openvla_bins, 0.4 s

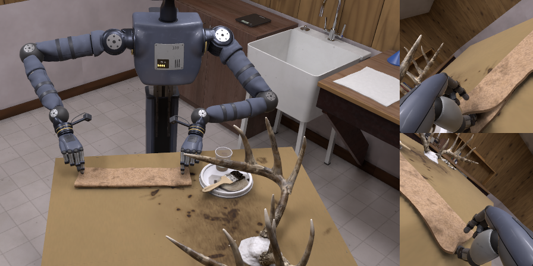R -441 133 1753, 14 96 23, 48 13 -87, 16, tips 15 25 124, 15 69 126, 6 43 74, -10 40 66, -21 39 60. L -59 138 1792, -15 98 14, 16 -12 98, 16, tips 15 -25 124, 15 -69 125, 6 -43 74, -10 -40 66, -21 -39 59. Camera 2068, 6 -83 -56

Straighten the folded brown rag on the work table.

123 108 116 131 123 128 74 128 121 128 128 134 128 128 128 128 128 128 128 128 128 128 134 99 115 130 130 128 42 128 128 128 128 128 128 128 128 128 128 128 128 128 128 128
